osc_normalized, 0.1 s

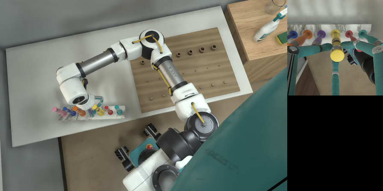R 408 63 180, -2 -3 -100, -92 -40 3, 19, tips 0 -13 199, 17 10 199, -13 8 199. Base. Camera 91 1 1212, 20 -16 -97, -62 -79 0

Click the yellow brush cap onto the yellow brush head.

[0.006, -0.003, -0.025, 0.000, 0.000, 0.000, 0.95, 0.000, 0.000, 0.000, 0.000, 0.000, 0.000, 0.000, 0.000, 0.000, 0.000, 0.000, 0.000]
